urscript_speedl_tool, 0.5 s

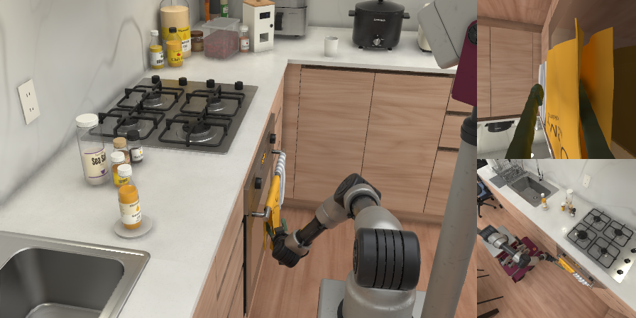R 134 1150 1490, -7 28 96, -97 21 -13, 47. Camera 1686, 0 50 87, 100 1 0

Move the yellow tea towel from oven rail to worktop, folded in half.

speedl(in_tool([0.026, -0.045, 0.100, 0.17, -0.22, -0.04]), a=5)
rq_move(158)
